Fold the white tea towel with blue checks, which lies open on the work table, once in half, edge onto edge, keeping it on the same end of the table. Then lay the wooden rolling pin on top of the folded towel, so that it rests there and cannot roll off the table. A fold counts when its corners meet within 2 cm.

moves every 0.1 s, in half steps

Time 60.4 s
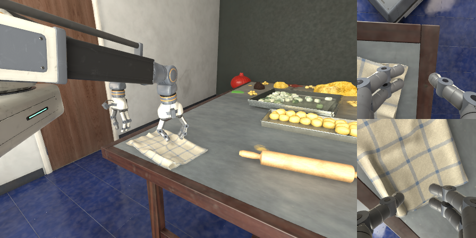C519 R493577415507599512594489534035t500473645i512526646m488526647e475511387 L428582453495600493420500560035t500527646i512474647m488474646e423512435

R513492439480452505500
R512494441483456506500
R510496448487462506500
R507498459489470504500
R505498471492478503500
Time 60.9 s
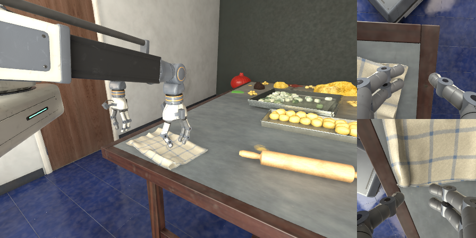C519 R495576402501600501577499564035t500473645i512526646m488526647e480510381 L428582453495600493420500560035t500527646i512474647m488474646e423512435

R501498485
R500498494498496501500
hold
hold
R501492491500502500500 L518492492499494498500t500504500i500496500m500496500
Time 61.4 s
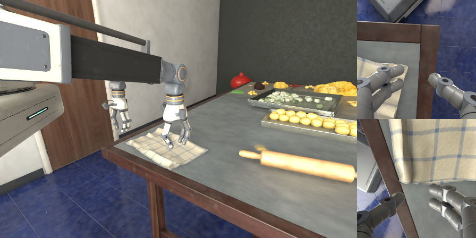C519 R495576401500600500575500566035t500473645i512526646m488526647e481510381 L429582453495600493420500560035t500527646i512474647m488474646e423512435

R505484484 L538484483499490496500t500513500i500487500m500487500
R508476474500504500500 L561476475500484494500t500520500i500480500m500480500
R511472469500506500500 L574470470499478490500t500521500i500479500m500479500
R513468464500506500500 L590466465498474488500i500485500m500485500
R514464459500506500500 L599464462495472487500
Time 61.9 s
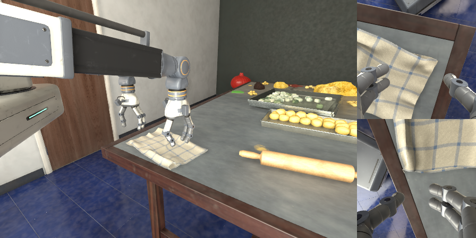C519 R498570394500600500578500563035t500473645i512526646m488526647e482505375 L447575446503600492411506545082t500550646i512451647m488451647e431508431

R513464458500506500500 L603462461495470487500
R514462459500508500500 L603462461495470487500
R514462459500508500500 L602462459495470487500
R515464457500506500500 L602462459494470487500
R514464459500506500500 L602462459492472488500
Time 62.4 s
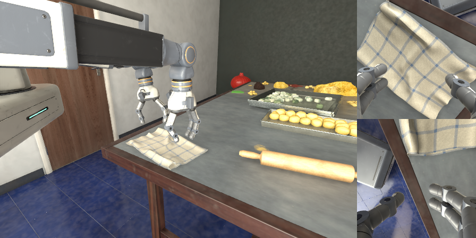C519 R501561384500600500581500558035t500473645i512526646m488526647e484498366 L473566436515598490403517519085t500552646i512449647m488449647e446501424

R514462459500506500500 L603462461492472488500
R514464459500508500500 L603462461491472486500
R514464459500508500500 L603462461491470486500
R514464459500506500500 L603462461489472487500
R513462458500506500500 L603462461489472487500
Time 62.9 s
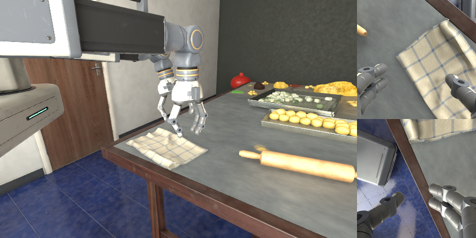C519 R505553374500600500585500553035t500473645i512526646m488526647e487491357 L500557426528595487404527493085t500552646i512449647m488449647e462496418

R515462457500506500500 L602464459489472487500
R513464458498508501500 L602462459487472487500
R514464459498506501500 L602462459487472487500
R514462459500506500500 L601462461487472487500
R514462459500506500500 L601462461485474488500
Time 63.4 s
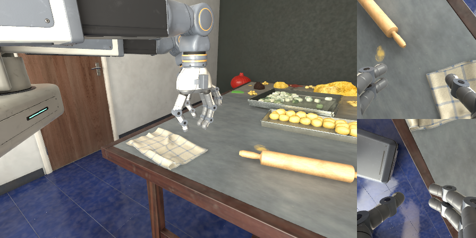C519 R508544363500600500588500548035t500473645i512526646m488526647e489483348 L526549416540590486412534467085t500552646i512449647m488449647e479491412

R514464459499508498500 L603462461485474488500
R512464460499508498500 L603462461483474489500
R513464458500508500500 L602462459483474489500
R513462458500506500500 L600462459483474489500
R513464458500506500500 L600462459483474489500
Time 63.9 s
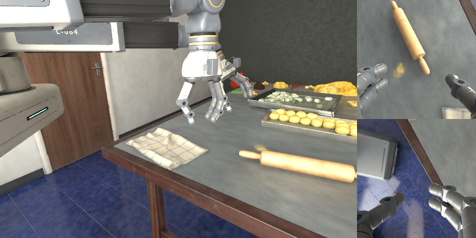C519 R512535353500600500590500543035t500473645i512526646m488526647e491476339 L553540406551584484425534443085t500552646i512449647m488449647e497487406

R512462460500506500500 L601462461482476489500
R512464460498506501500 L603462461481476487500
R514462459498506501500 L603462461481476487500
R514464459500508500500 L601462461482476489500
R512464460500508500500 L599462462480478490500
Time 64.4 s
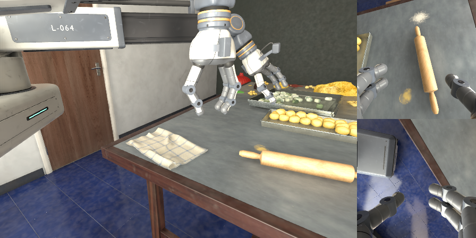C519 R516526343500600500593500537035t500473645i512526646m488526647e494469331 L579531396561577482442528423085t500552646i512449647m488449647e516483400

R512464460500506500500 L597462463480478490500
R511468465500506500500 L587466464482482489500
R509472470 L574470470484484491500
R505480477498504501500 L554478477487488494500
R503484484 L535484486492492494500
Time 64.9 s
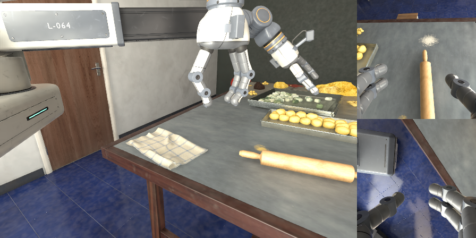C519 R518520336500600500594500533035t500473645i512526646m488526647e496463324 L599524388568570481455520413085t500552646i512449647m488449647e532480394

R501490491 L516490492497496497500
hold
hold
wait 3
R496498501
hold
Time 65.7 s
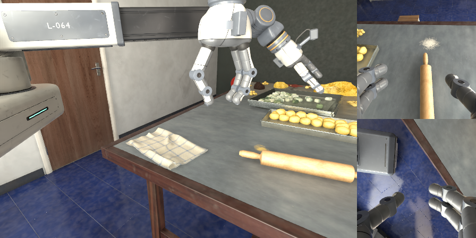C519 R518519335499600500594501533035t500473645i512526646m488526647e497463324 L600524388569570481457519412085t500552646i512449647m488449647e533480393

hold
hold
R497500499 L497498499
R497508499e497510499 L497506499e501510502
R497520499e497522499 L497520499e498524501
R497532499e497534499 L498532501e501536502
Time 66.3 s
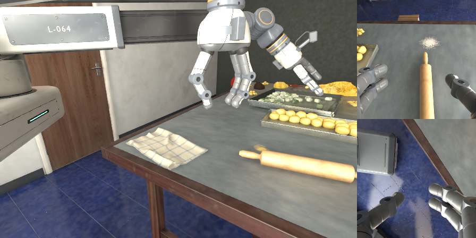C519 R518522335500600500594501533035t500473645i512526646m488526647e497465324 L600526388569570481456519412085t500552646i512449647m488449647e533483393

R497540499e497542499 L498540501e498544501
R497550499e497552499 L497550499e498554501
R498560501e497560499 L497558499e498562501
R498560501e497560499 L497558499e498562501
R497552499e497554499 L497552499e498554501
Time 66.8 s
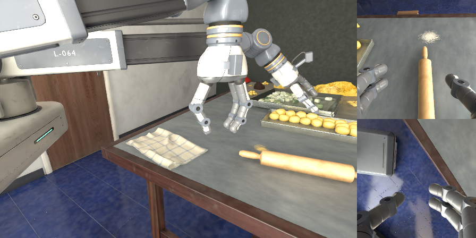C519 R518535336499600500594501533035t500473645i512526646m488526647e497479324 L600540388569570481456519412085t500552646i512449647m488449647e533496393

R497544499e497548499 L497544499e498548501
R497546499e497548499 L497544499e500548500
R497546499e497548499 L497544499e500548500
R497546499e497548499 L497544499e500548500
R497544499e497548499 L497544499e500548500
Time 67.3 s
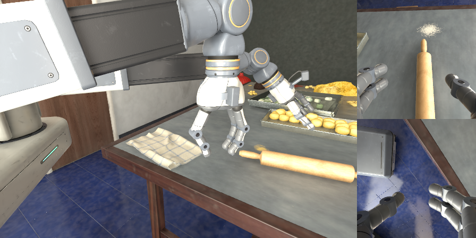C519 R518548335499600500594501533035t500473645i512526646m488526647e497491324 L600552388569570481456519412085t500552646i512449647m488449647e533509393

R498546501e497548499 L497546499e500550500
R500546500e497548499 L500546500e500550500
R499546498e497548499 L500544500e500548500
R497546499e497548499 L497544499e500548500
R497544499e497548499 L497542499e498548501
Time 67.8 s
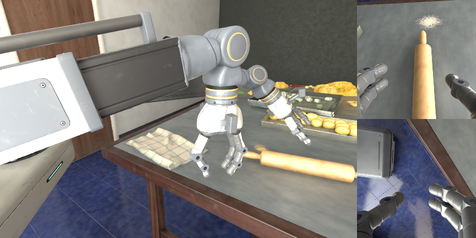C519 R518560335499600500594501533035t500473645i512526646m488526647e497503324 L600565388569570481456519412085t500552646i512449647m488449647e533521393

R497538499e497542499 L497538499e498542501
R497528499e497532499 L498528501e500532500
R497516499 L497514499
hold
hold
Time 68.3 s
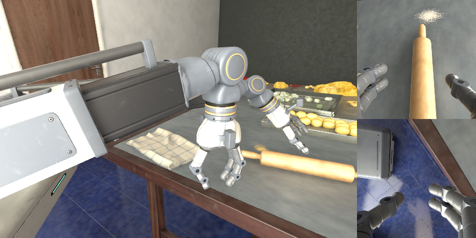C519 R518567335500600500594500533035t500473645i512526646m488526647e497510324 L600571388569570481457520412085t500552646i512449647m488449647e533528393

hold
hold
hold
L498516501t500495500i500505500m500505500
L498534501
